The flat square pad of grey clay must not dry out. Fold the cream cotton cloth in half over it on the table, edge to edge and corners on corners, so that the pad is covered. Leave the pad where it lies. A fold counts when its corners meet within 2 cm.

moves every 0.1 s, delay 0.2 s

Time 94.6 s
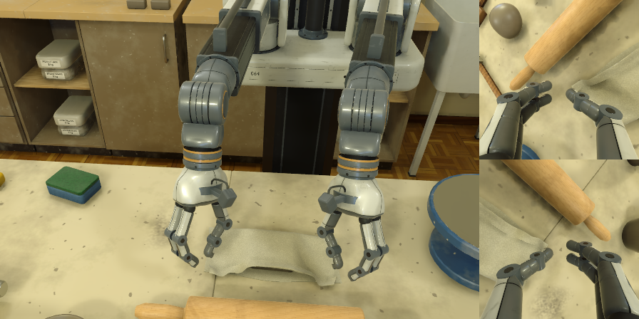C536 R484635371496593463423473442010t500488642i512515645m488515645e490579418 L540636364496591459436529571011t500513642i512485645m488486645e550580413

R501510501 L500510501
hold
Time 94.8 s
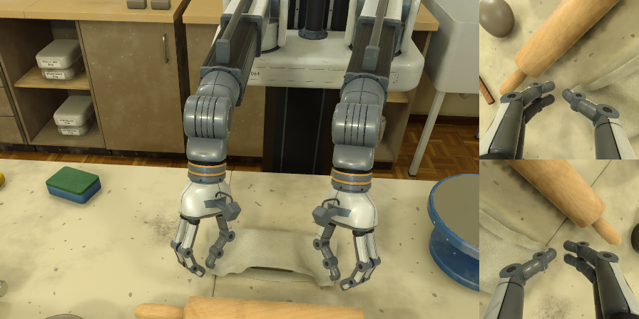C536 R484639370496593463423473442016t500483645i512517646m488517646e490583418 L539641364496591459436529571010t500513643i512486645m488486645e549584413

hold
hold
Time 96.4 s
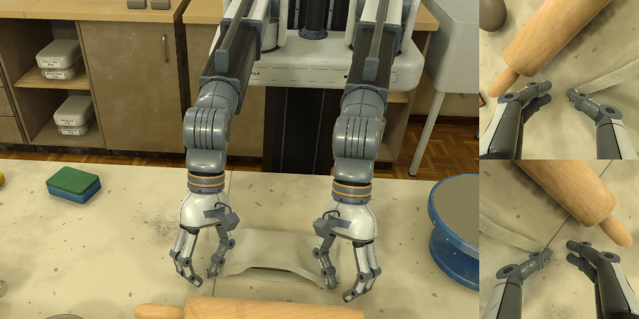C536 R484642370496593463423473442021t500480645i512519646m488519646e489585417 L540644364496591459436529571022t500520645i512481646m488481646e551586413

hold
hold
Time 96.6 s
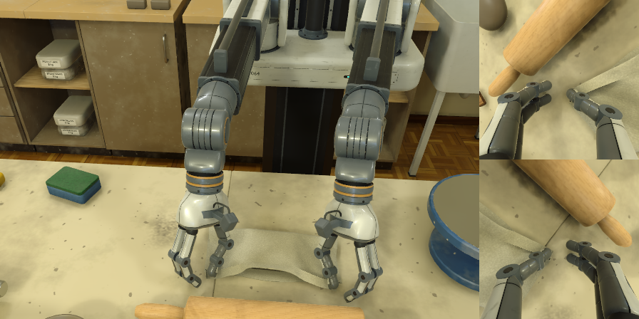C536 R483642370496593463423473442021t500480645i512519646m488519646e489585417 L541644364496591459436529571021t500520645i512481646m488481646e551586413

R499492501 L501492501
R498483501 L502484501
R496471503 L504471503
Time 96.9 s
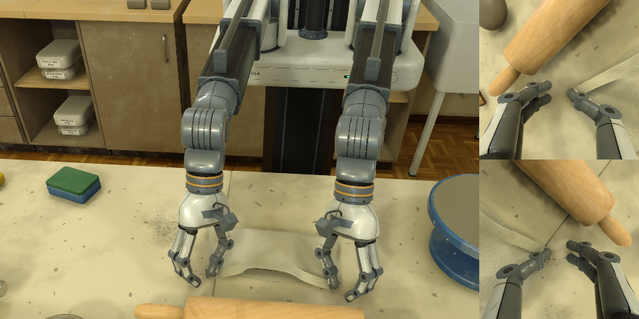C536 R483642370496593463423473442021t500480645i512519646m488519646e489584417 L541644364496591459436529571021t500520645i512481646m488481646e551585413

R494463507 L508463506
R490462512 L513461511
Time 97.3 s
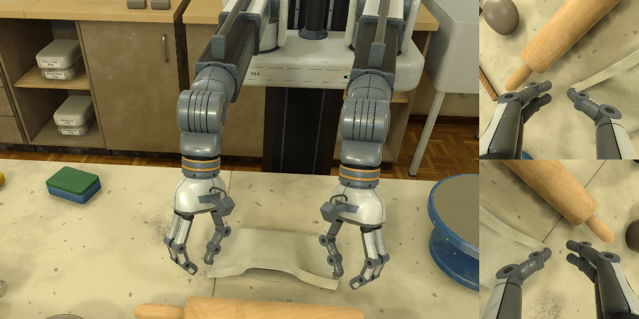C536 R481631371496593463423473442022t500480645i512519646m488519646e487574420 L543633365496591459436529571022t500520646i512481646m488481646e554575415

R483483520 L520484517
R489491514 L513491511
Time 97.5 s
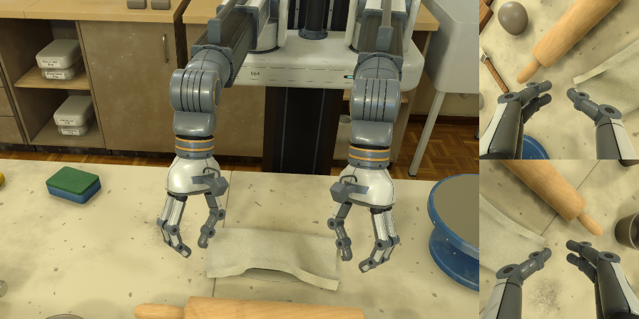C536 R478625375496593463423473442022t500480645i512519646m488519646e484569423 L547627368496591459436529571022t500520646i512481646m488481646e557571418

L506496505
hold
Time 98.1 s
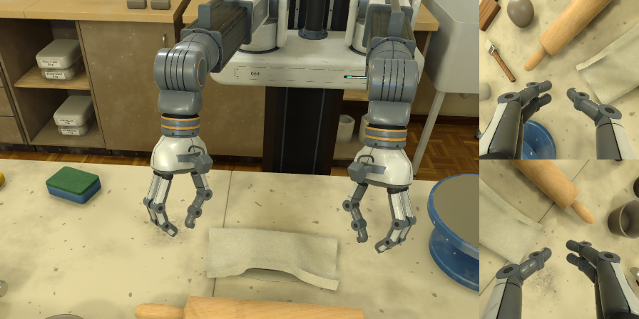C536 R474622379496593463423473442022t500480645i512519646m488519646e482568426 L551624372496591459436529571022t500520646i512481646m488481646e560569421

L475521481
L479523484
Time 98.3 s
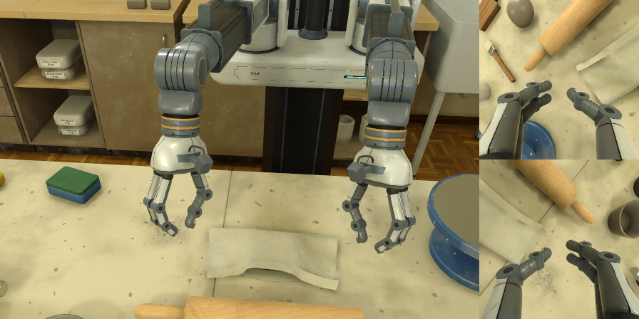C536 R474622379496593463423473442022t500480645i512519646m488519646e482568426 L548626370496591459436529571022t500520646i512481646m488481646e557571417

L484525490
L490526493
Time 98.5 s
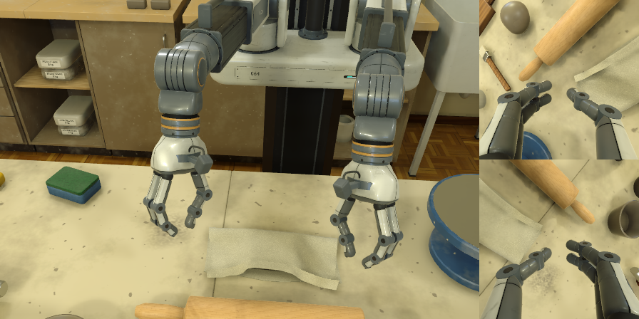C536 R474622379496593463423473442022t500480645i512519646m488519646e482568426 L544631366496591460436529571022t500520646i512481646m488481646e553576414

L495524497
L498519499
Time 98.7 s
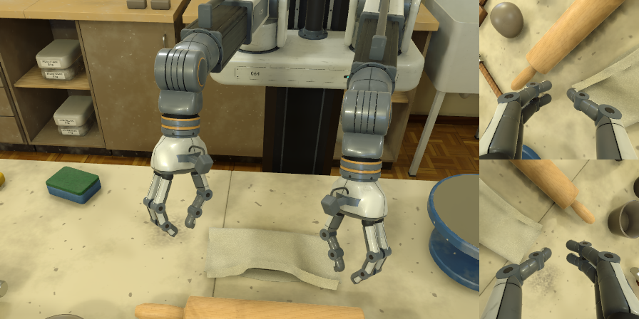C536 R474622379496593463423473442022t500480645i512519646m488519646e482568426 L541636364496591460436529571022t500520646i512481646m488481646e551580412

L500510501
hold
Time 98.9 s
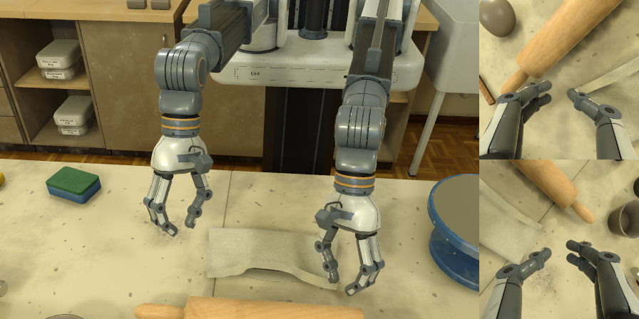C536 R474622379496593463423473442022t500480645i512519646m488519646e482568426 L540641363496591459436529571022t500520646i512481646m488481646e550584411

hold
L500499501
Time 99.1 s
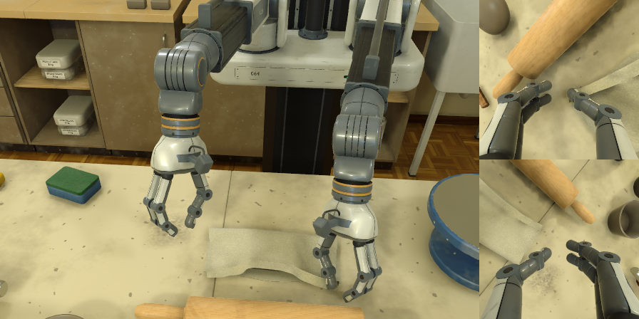C536 R474622379496593463423473442022t500480645i512519646m488519646e482568426 L540643363496591459436529571022t500520646i512481646m488481646e550585412

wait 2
L501500501
L501501501
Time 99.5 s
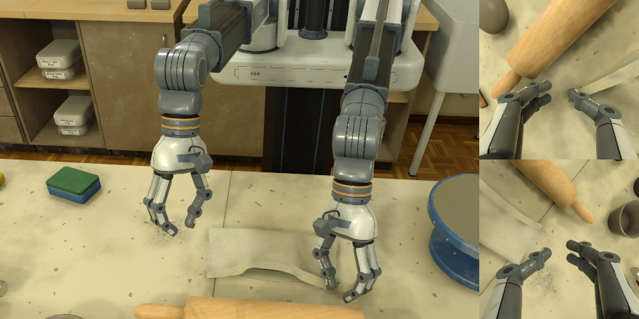C536 R474622379496593463423473442022t500480645i512519646m488519646e482568426 L540643363496591459436529571022t500520646i512481646m488481646e550585412

L501502501
L500501501
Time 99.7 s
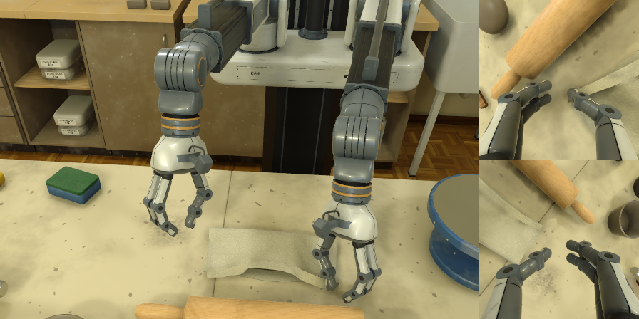C536 R474622379496593463423473442022t500480645i512519646m488519646e482568426 L540644363496591459436529571022t500520646i512481646m488481646e550586412

L501501502
L501501503
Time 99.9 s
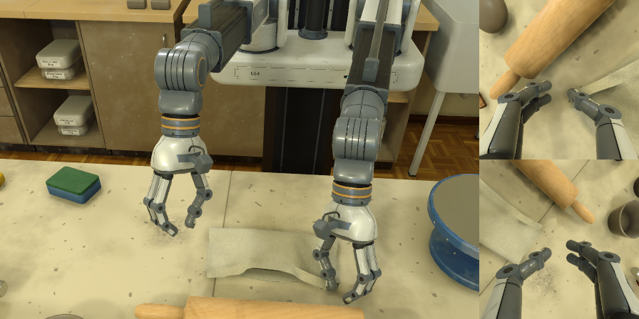C536 R474622379496593463423473442022t500480645i512519646m488519646e482568426 L540644363496591459436529571022t500520646i512481646m488481646e550586412

L502500504t500501500
L502500504
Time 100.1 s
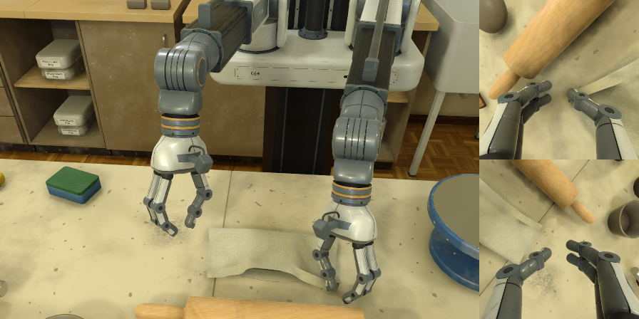C536 R474622379496593463423473442022t500480645i512519646m488519646e482568426 L540644363496591459436529571021t500519645i512481646m488481646e550586412

L503499505
L502499505
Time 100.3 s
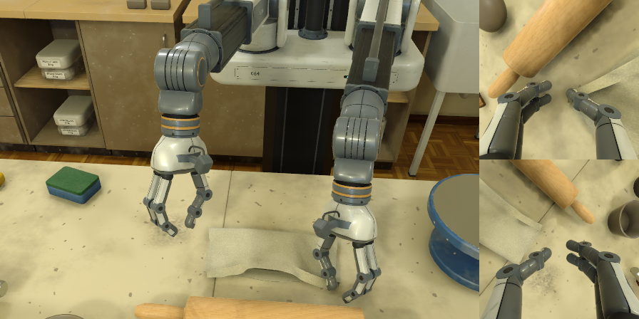C536 R474622379496593463423473442022t500480645i512519646m488519646e482568426 L540644364496591459435529571021t500519645i512481646m488481646e551586413

L502500504
Lt500503500
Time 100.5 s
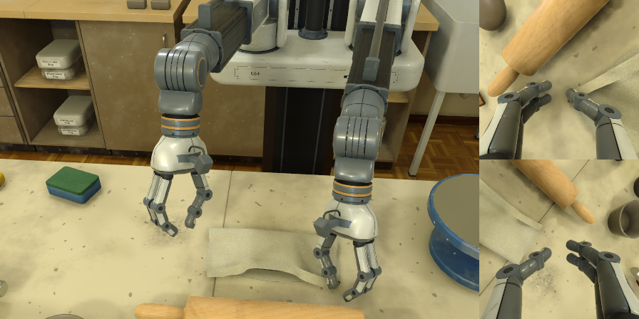C536 R474622379496593463423473442022t500480645i512519646m488519646e482568426 L541644365496591459435529571021t500519645i512481646m488481646e551586413

Lt500503501
hold
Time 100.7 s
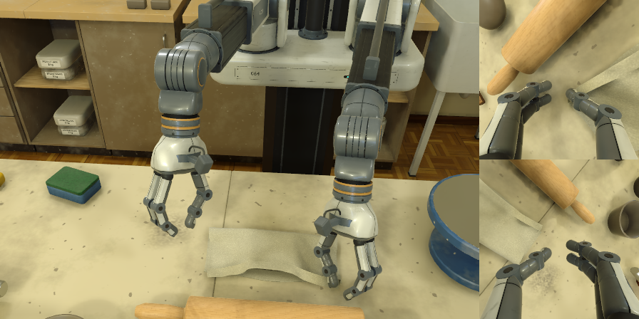C536 R474622379496593463423473442022t500480645i512519646m488519646e482568426 L541644365496591459435529571021t500519645i512481646m488481646e551586414

Lt500504501
hold
L501499501t500504501
L501493502t500504502
L501485502t500504502
L503473503t500501501
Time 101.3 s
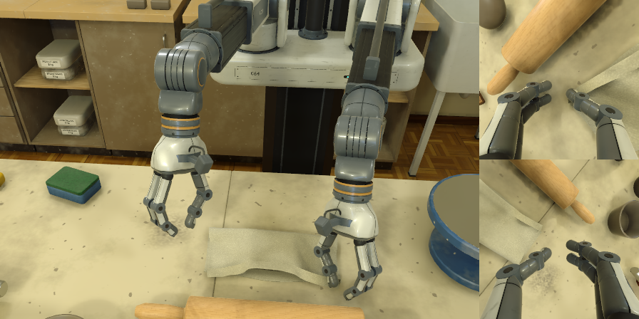C536 R474622379496593463423473442022t500480645i512519646m488519646e482568426 L541644365496591459436529571022t500520645i512481646m488481646e551586414

L506464504t500498499
L512461508
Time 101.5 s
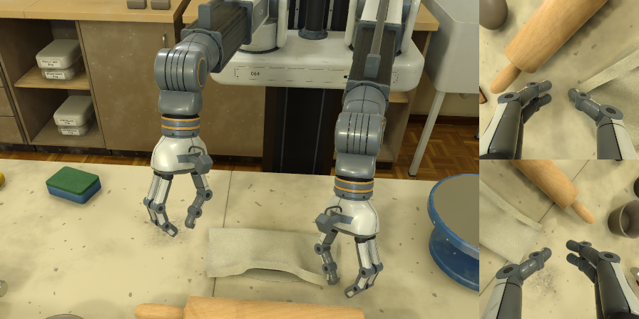C536 R474622379496593463423473442022t500480645i512519646m488519646e482568426 L541641365496591459436529571025t500523646i512481646m488481646e552582414

L516464511
L519474514t500499500
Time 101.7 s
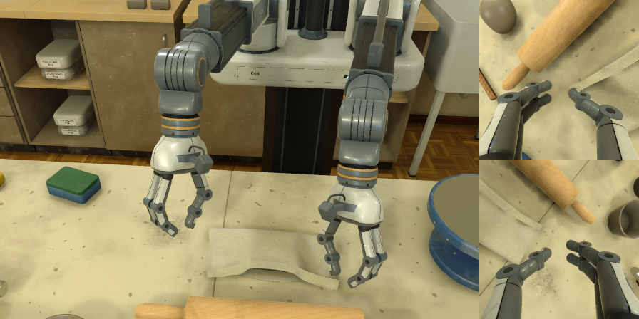C536 R474622379496593463423473442022t500480645i512519646m488519646e482568426 L542633366496591459436529571024t500522646i512481646m488481646e553575415

L518483515
L511492510
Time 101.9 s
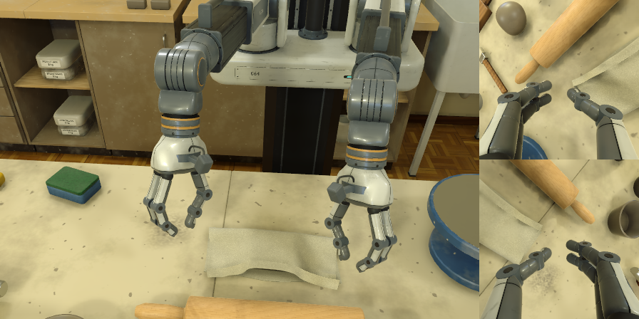C536 R474622379496593463423473442022t500480645i512519646m488519646e482568426 L546627368496591459436529571023t500521645i512481646m488481646e557571418

L505496504
L501498501
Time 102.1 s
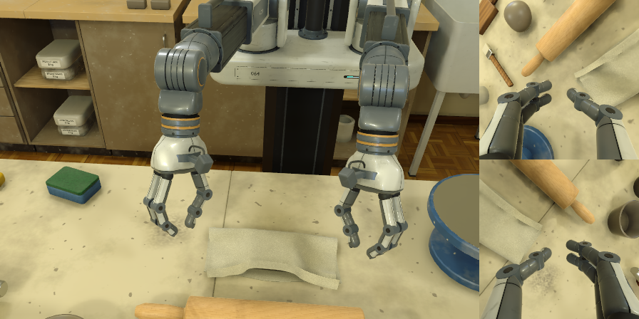C536 R474622379496593463423473442022t500480645i512519646m488519646e482568426 L549624371496591459436529571022t500520645i512481646m488481646e559569421

hold
hold
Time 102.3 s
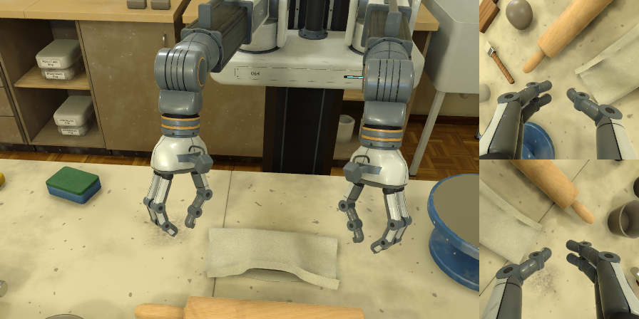C536 R474622379496593463423473442022t500480645i512519646m488519646e482568426 L550624371496591459436529571022t500520646i512481646m488481646e559569420

hold
R501491506t500496500i500505500m500505500 L501492506t500504500i500496500m500496500
R501483513t500487500i500513500m500513500 L501484513t500513500i500487500m500487500
R502476523t500487500i500514500m500514500 L502476523t500513500i500487500m500487500
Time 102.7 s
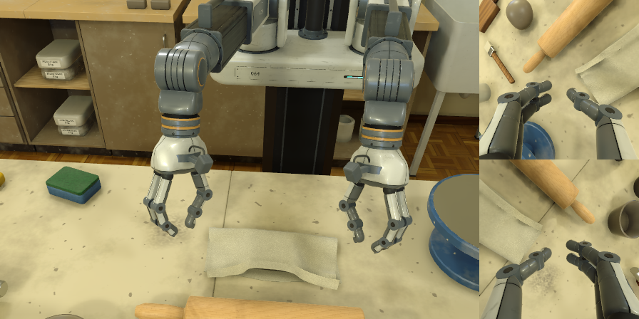C536 R474622379496593463423473442022t500480645i512519646m488519646e482567427 L550624371496591459436529571022t500520646i512481646m488481646e559568421

R502474530m500510500 L502474530t500510500
R503476535i500505500 L503477535i500495500m500495500
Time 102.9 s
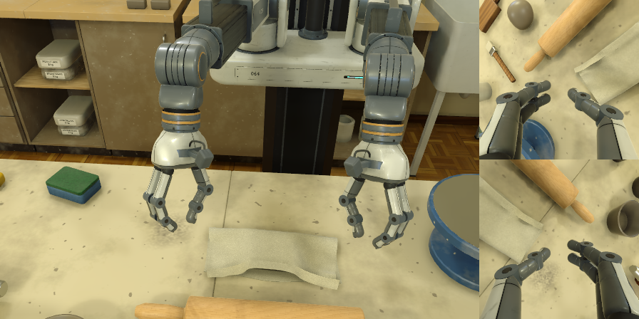C536 R474618382496593463423473442035t500473646i512525647m488526647e482564430 L550620374496591459436529571035t500527646i512475647m488475647e560565425

R503480536 L503481536
R502486531 L502487532
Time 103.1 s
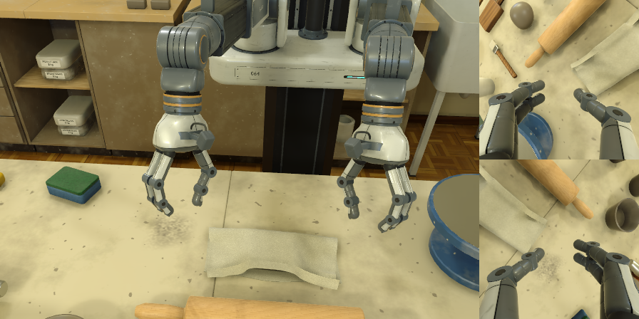C536 R475613388496593462423473442048t500467646i512532647m488532647e483560437 L550615381496591459436529571048t500533646i512468647m488468647e560561432

R502491524 L501490525
R501495514 L501495514
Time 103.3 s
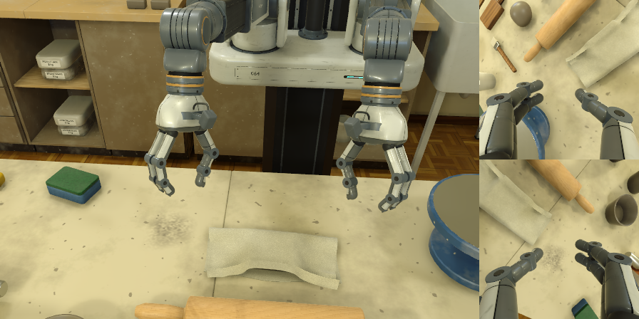C536 R475610395496593462423473442049t500466646i512533647m488533647e483558444 L551612388496591459436529571049t500534646i512468647m488468646e561559438

R501497506
hold
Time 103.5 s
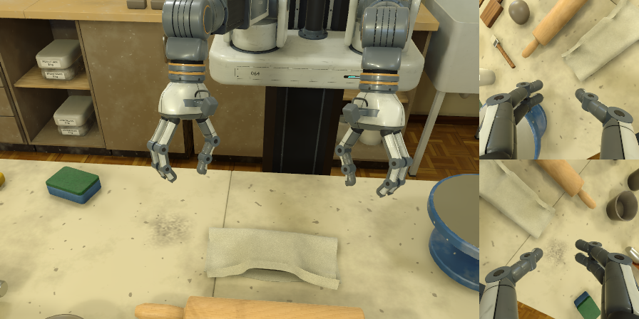C536 R476608400496593462423473442049t500466646i512533647m488533647e484557447 L551610392496591459436529571049t500534646i512467647m488467646e561558441

hold
hold
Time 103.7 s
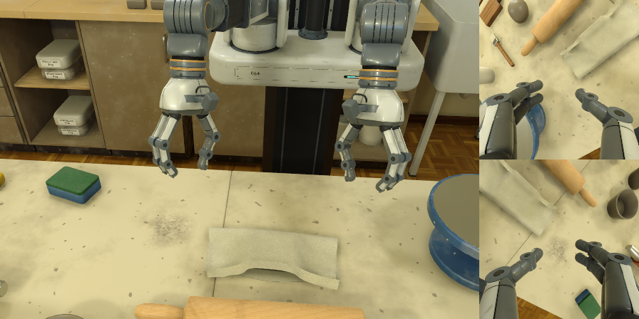C536 R476608400496593463423473442049t500466646i512533647m488533647e484557447 L551610393496591459436529571049t500534646i512467647m488467646e561558441

hold
hold
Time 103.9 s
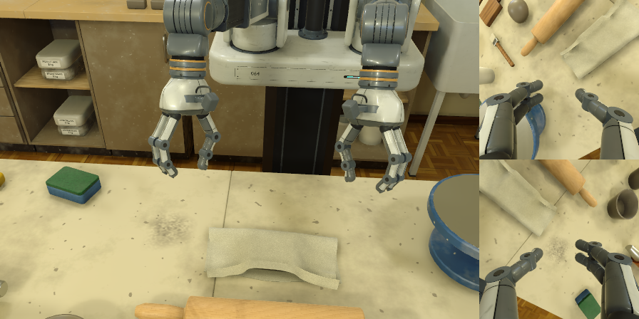C536 R476608400496593463423473442049t500466646i512533647m488533647e484557447 L551610392496591459436529571049t500534646i512467647m488467646e561558441

hold
hold
